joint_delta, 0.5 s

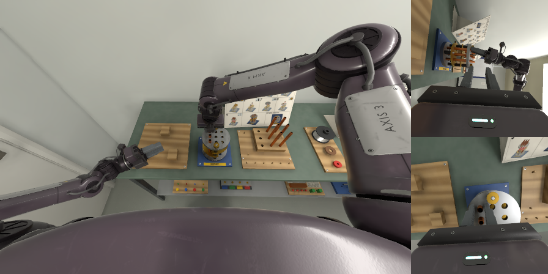R joints 106 8 -124 90 -56 2 -7, 532 -20 1018, 24 0 -97, -2 -100 0, 22. L joints 27 80 -85 107 32 42 -32, 415 198 1051, 48 -88 0, 0 0 100, 28. Torso joints 863. Base. Head 0 56. Camera 126 3 1562, 56 0 -83, 0 -100 0

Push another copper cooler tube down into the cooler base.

R512505508507491508501496 B500500500
